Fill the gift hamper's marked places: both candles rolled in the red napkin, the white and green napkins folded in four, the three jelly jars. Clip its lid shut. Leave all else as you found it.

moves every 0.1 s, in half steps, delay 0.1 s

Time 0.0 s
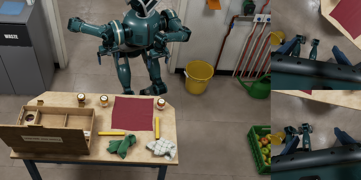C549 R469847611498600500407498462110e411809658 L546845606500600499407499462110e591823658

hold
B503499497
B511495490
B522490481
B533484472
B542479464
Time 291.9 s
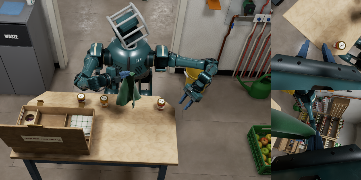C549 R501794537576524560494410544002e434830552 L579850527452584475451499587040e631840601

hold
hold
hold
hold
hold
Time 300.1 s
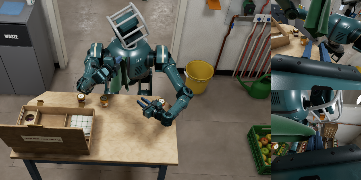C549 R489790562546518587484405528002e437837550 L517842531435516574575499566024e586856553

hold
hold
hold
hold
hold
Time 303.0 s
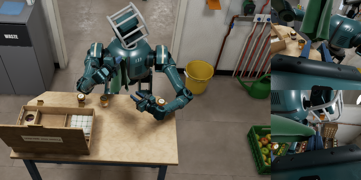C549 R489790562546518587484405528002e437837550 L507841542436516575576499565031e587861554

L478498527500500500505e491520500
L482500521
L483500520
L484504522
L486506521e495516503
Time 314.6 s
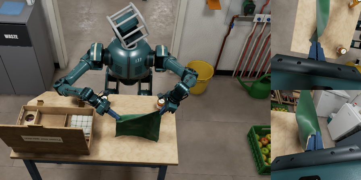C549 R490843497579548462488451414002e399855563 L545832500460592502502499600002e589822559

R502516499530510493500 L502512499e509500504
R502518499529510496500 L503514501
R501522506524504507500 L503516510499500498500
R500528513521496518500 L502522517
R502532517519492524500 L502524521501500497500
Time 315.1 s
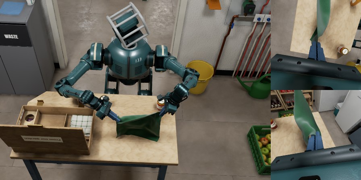C549 R491849498576557470480477405002e402853561 L545837501462593501502500600002e593825560

R502536517520492525500 L502526521501500497500
R502534517520492525500 L501526522501500497500
R503532519518494525500 L501526524501500497500
R502518512510496515500 L502516517
R500506504
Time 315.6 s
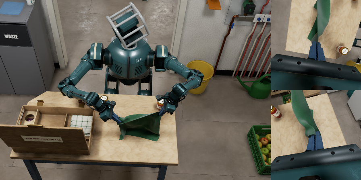C549 R491857502564576486490490401002e408849557 L546843507464593502502499600002e599828562

hold
hold
hold
hold
hold
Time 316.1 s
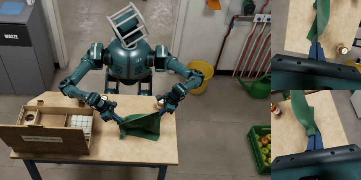C549 R492858503563577488491491401002e408849557 L546844508464593502502499600002e600829563

hold
hold
hold
hold
hold
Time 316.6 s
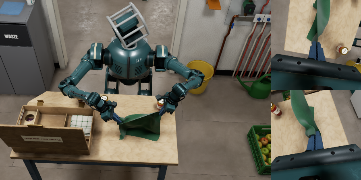C549 R492858503563577487491491401002e408849557 L546844508464593502502499600002e600829563

hold
hold
R498498513503498510500 L502506512
R497496524506496520500 L502512526499498498500
R498496530508496523500 L503514530
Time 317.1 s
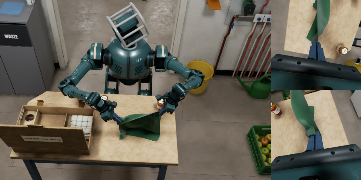C549 R491858504561579488492492401002e408848557 L546844508464593502502499600002e601829563

R496498531508496523500 L503514530
R496498531508496523500 L502516529
R497496529507496521500 L503516528
R498496517505498513500 L503510519
R498500505
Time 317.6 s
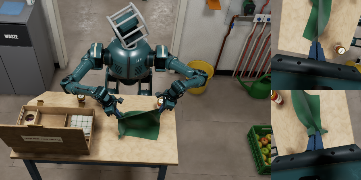C549 R490857513542591496497497400002e413841555 L546849517465594501502500600002e608833568

R498500501
hold
hold
hold
hold
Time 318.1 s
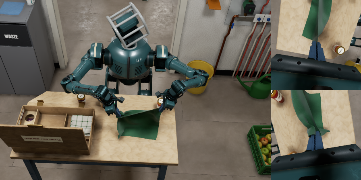C549 R490857513542591497497498400002e413841555 L546849517465594501502499600002e608833568

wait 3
Re492478506
R500500500501498502500e490462510
Re488450516
R500502500500500500500e487450518
Re490450519
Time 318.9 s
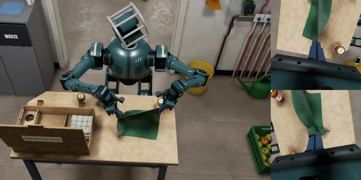C549 R490857513541591497498498400002e411833557 L546849517465594501502499600002e608833568

Re497452515
Re499448519
Re501450520
Re506452520
Re508454519
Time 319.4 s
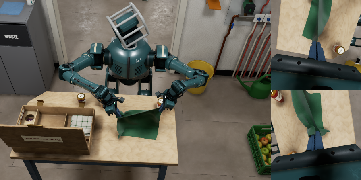C549 R490858513541591497497498400002e410820562 L546849517465594501502499600002e608833568

Re508462516
hold
hold
hold
R500494496487494498500 L501496497
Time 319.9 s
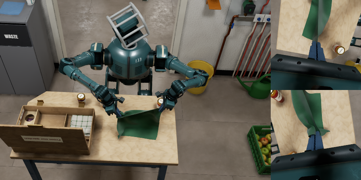C549 R490858513541591497497498400002e412812565 L546849517465594501502499600002e608833568

R500488491475486495500 L501494493
R500486491470484495500 L498492492
R501486493470484495500 L501492493
R502484492470484495500e477496517 L502492495
R501484493470484495500 L501492493
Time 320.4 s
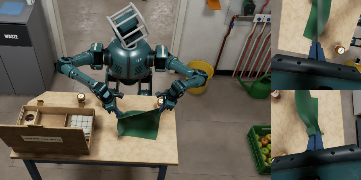C549 R490854511546587482509475404002e406812568 L546847516465594501502499600002e606832567

R501484493470484495500 L501492493
R500484491469484494500 L501492493
R501484493469484494500 L501492493
R501484493470484495500 L501492493
R501484493470484495500 L501492493
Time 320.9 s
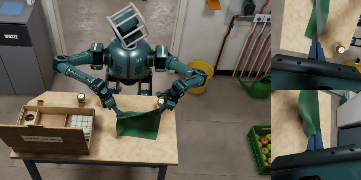C549 R491851509554578467520451415002e400814571 L547845514465594501502499600002e605831566

R502484495470484495500e478508514 L501492493
R503482496470482495500e480508513 L499492494e493488499
R501480497470484495500e479512511 L502492495
R500482496469484494500e478518509 L502490495
R501482493469484494500 L502492495
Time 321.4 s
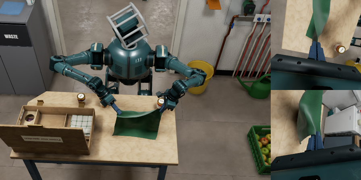C549 R491846508562565456529429436002e395817574 L547843512465594501502499600002e603829565

R501484493470484495500 L501492493
R502484495470484495500 L501492493
R500482496469484494500 L502492495
R500482496471484493500 L503492494
R503482496472484494500 L502492492
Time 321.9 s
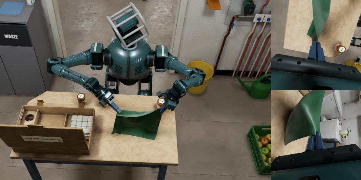C549 R491841506573547450533413464002e390823576 L547841511465594501502499600002e602828564

R503482496470484495500 L502492492
R503484496470484495500e489526501 L501494493
R501484497470484495500e491526500 L499494494
R503482496469482494500 L501492493
R501482497469482494500 L501492493
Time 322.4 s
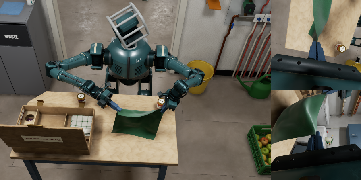C549 R492836505582530451532405494002e387831576 L548839509465594501502499600002e600826563

R501482497470484495500 L501492493
R501484497472486494500 L502494495
R499490498482490496500 L503496496
hold
hold
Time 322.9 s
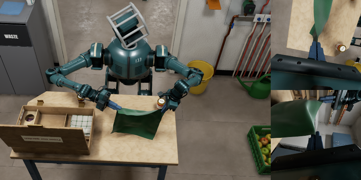C549 R492832504589515458526406521002e386842574 L548837507465594501502499600002e598825563

hold
hold
L500500500502500499500
hold
L500500500500500500500
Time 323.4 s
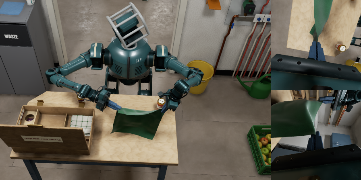C549 R492832505589515458526406522002e386842574 L548837507465594502502499600002e597825562

L500500500
hold
hold
hold
hold
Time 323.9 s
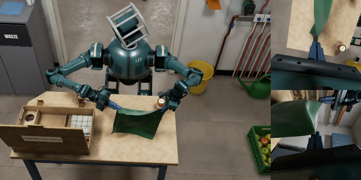C549 R492832505589515458526406522002e386842574 L548837507465594502502499600002e598825563

hold
hold
R501518502498500501500 L502500504
R502534504496500502500 L505502504e509494509
R505542504496500502500 L506504506e513492511
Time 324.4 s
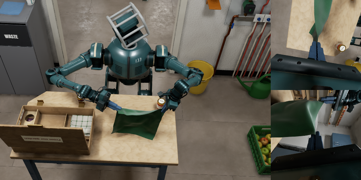C549 R492835505589515458527406523002e386843574 L548837507465594502502499600002e598825563

R506542503496500502500 L504504507e513496511
R506542503 L503504505e509498509
R506540506498500501500 L504506507
R506540515497498504500 L503512514
R505540522497496506500e492508506 L503520523
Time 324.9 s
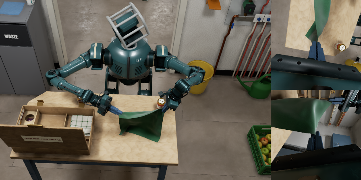C549 R493846506589515457528407525002e385847575 L549839509465594502502499600002e601824565

R502538526497494506500e491504509 L502524526
R502534526498494505500 L502524526
R504528525500494504500 L501524527
R503524523500494504500 L500522530
R501520522500494504500 L500522530
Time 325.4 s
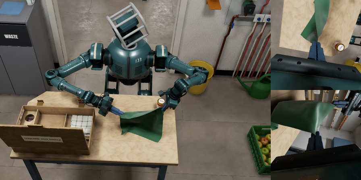C549 R494855513590519462531409528002e383849577 L550845516465594502502499600002e607828569

R498520522502496504500 L502522529
R501520522502496504500 L502524529
R502520521502494504500 L501524531
R502520521502494504500 L503524530
R502520521 L503524528
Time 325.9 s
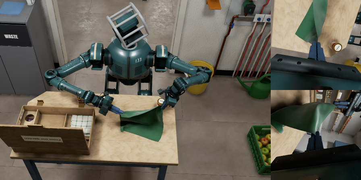C549 R494861519591523466533410528002e381852579 L550852525465594501502499600002e614832574

R503520523502496504500 L503522528
R501520524503496505500 L502522529
R500518525503496505500 L501522531
R498516526502496504500 L502520533e519506524
R499518528502496504500 L501520531e517502523
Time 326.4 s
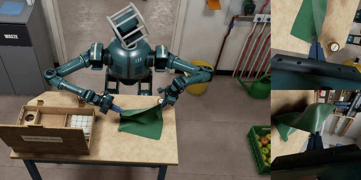C549 R495866526592527470535410527002e380852581 L551858533465594502502499600002e619836579

R501518527502498504500 L500522530
R502518526505498504500 L500524530
R501518527505496504500 L500524530
R501518527502496504500e497494506 L500524530
R500518525502496504500 L499522528
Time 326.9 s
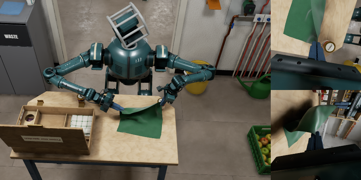C549 R494871533591531473537411526002e378852584 L551864541465594501502499600002e623838585

R500510516 L500514518
hold
hold
hold
hold
hold
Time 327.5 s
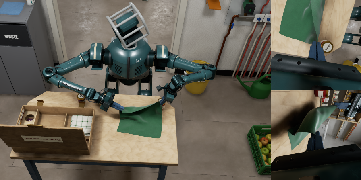C549 R494873536591532475538411526002e377852585 L551867544465594502502499600002e625840588

hold
hold
R499504494510508502500 L499502489503502501500
R496506488519516501500 L498506479504504500500
R495506487523518501500 L498506474504504500500
R496508488523518501500 L498504474504504500500
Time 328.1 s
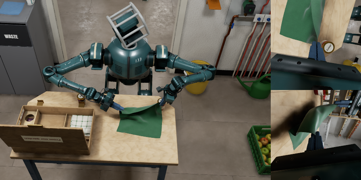C549 R494873535590534472540410517002e378849584 L550867542465594504504497600002e624840585

R498508488523518501500 L498506474504504500500
R498508488523520501500 L495508473504504500500
R495508487523520501500e505480493 L495506473504504500500
R494508489522518499500e506482494 L497506472504504500500e481506474
R495508487517518502500 L497510470507504501500e478508471
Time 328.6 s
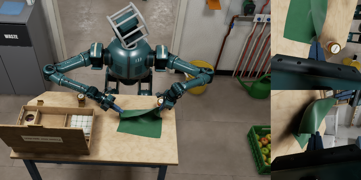C549 R493875531584542465541409490002e379844582 L549868535465593510508492599002e620840579

R499510485514516504500 L498514467509506500500
R499510485512516505500 L498512467511508499500
R494510485512516505500 L497516468511508499500
R494510485510516506500 L497516468511508499500
R494512485509516504500 L497516468511506499500
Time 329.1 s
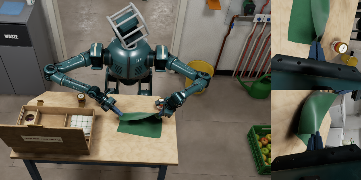C549 R492878528576550459541413472002e381841580 L549872526467592520514484598002e613841571

R497512486511516503500 L497516468511506499500
R497512486512516505500 L497518468511508499500
R497514486508514507500 L497520470510508497500
R497516486506512506500 L499522473508508498500
R497516486505512504500 L499524476508508498500
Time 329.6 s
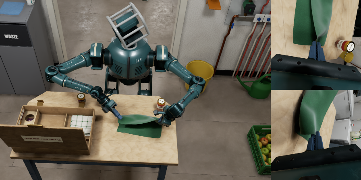C549 R491881523567557453540418458002e384841576 L548877517469590532520473594002e603843562

R496516484503512505500 L499526476511508499500
R496516484504512507500 L497526477511508499500
R495514487506512506500 L498524479508508498500
R495508491 L500516487
R498502496501502502500
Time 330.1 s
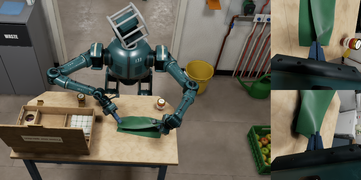C549 R490886519558563448539423450002e387842573 L547884510474587543527464589002e592846555

L502500499500500500500
hold
hold
L498500501
hold
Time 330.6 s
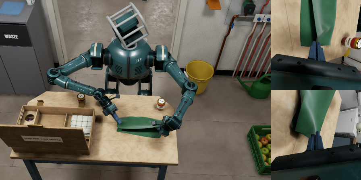C549 R490886519558563448539423450002e387842573 L547884510474587543528464589002e592846555

R504492507497496499500 L499494507498498501500
R507480517495490498500 L498482522494494501500
R507470526493486499500 L499470532488492502500e549484528
R506464528493484499500e488482516 L500468534486490503500
R507466530492482498500e486484516 L501468531488490502500
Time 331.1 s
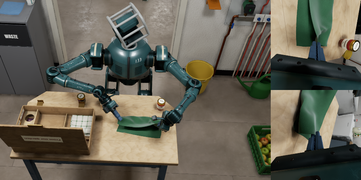C549 R491881523562561450542421456002e386841574 L547880515471589535524471593002e598844559

R507468530492482498500e486488516 L500468530488490502500
R506474528490480498500e489488517 L502472529489492501500
R505476527488478502500e488492516 L503476528489492501500
R504480525488476502500e490494515 L504480525489492501500
R504484525488476502500 L504484525491494500500
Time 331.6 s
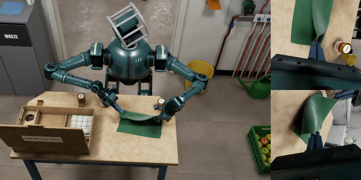C549 R493873531571556457549417473002e383837579 L547872523468592522516482597002e609841567

R505484527486474503500 L503490528492494502500
R505482527486474503500 L503488528492494502500
R504482525486474503500 L504484529491492500500
R504484525486474503500 L503482530491492500500
R505492531489474506500 L503488532491494500500
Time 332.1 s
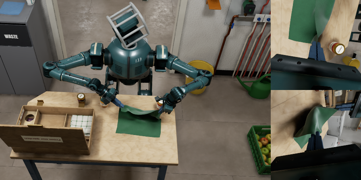C549 R494869538579553468555416496002e380837582 L548868531466593512509491599002e616840575

R507508539494474510500 L504494537492496502500
R508518541497472511500 L505498538494498501500
R506520542498472513500 L506500537496498500500
R503514532498478510500 L503500528496498500500
L502500512
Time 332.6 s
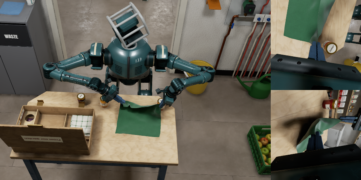C549 R495872548579559485561422515002e381838581 L550867540465594504506497600002e622840583

hold
L500502500
R500500500
hold
R500502500
R500512500502492504500 L500506504
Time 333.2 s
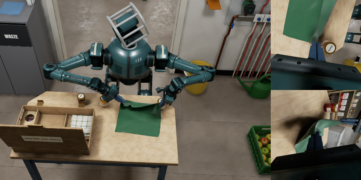C549 R495872549579560487561422516002e381839581 L550867541465594504506498600002e623841585

R501524502503482505500e510510485 L499514507
R501530502506478506500e513512482 L500520509498500501500
R501530502506478506500 L499522512
R501530502506476506500 L499522512
R500530500506480506500 L499522507
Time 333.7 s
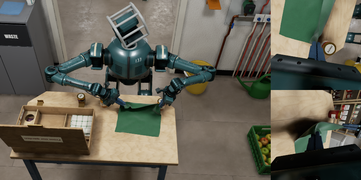C549 R495879550577564503561425524002e383842577 L550872544465594503506499600002e625842587

R498522492507498505500 L500516496502500499500
R496510480508520502500 L500508482504502500500
R496504475508530502500 L499504473506502499500
R496504475508532502500e497480506 L498504471506502499500
R495506473508532502500e498478505 L500502470506502499500
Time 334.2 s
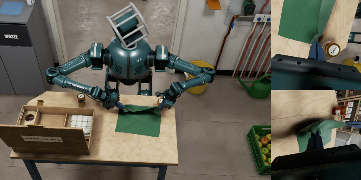C549 R495883545575566499566425509002e385842575 L549875539465593508507494600002e623843583

R495504473508530502500 L501502472507504501500
R495504473505528502500 L499502473509504500500e482494475
R498502474501524502500 L498504474511506499500
R497502477501522502500 L497506472509506500500
R495502478502522504500 L497510472509506500500
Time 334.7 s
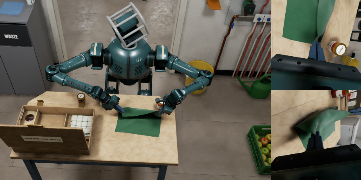C549 R494884539572567485567426491002e385838575 L549876533466593517512486598002e619843577

R497500477501522502500 L496508475510508497500
R497500477501522502500 L496508475510508497500
R495502478501522502500 L497508472511508499500
R494504476499522503500 L498508471511506499500
R494504476499520503500 L497510472509506500500
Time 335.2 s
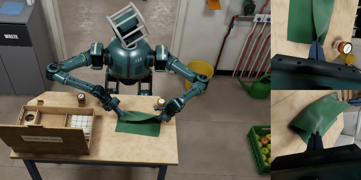C549 R493884532566569471565427477002e387835575 L548878525469591528518477596002e611844569

R496504475499516503500 L497512472508506498500
R496504475499514503500 L498514471508506498500
R493504474499514503500e508492494 L497516470506506499500
R496504475499514503500e510490493 L497516470506506499500
R498506474499514503500e510496490 L500516470506506499500
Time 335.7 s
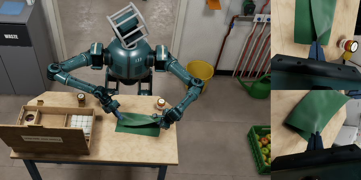C549 R491885525560570461562429468002e389833573 L547882517471588537523469592002e602845562

R496504475499514503500e509500491 L500516470506506499500
R497502477498512501500e510496493 L498514471506506499500
R500502487498508501500 L497510481504504500500
L499504494502502499500
R498500501
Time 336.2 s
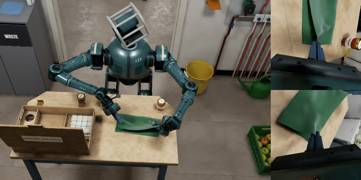C549 R491886520554570454560429463002e392832571 L547885511474586543527464589002e593846555

hold
hold
hold
R495508496500500504500 L499506494
R490514494500498509500 L494512489
R487518493500498509500 L493516490502498499500
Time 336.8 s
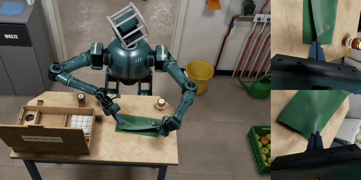C549 R490888520553572454562431463002e392832570 L547886510474587543527464589002e592846555

R488516495498498510500 L493516490
R488516495498498510500 L494516489
R489516492500498509500 L495516491500498500500
R493510495 L497510495
L499504498500500500500
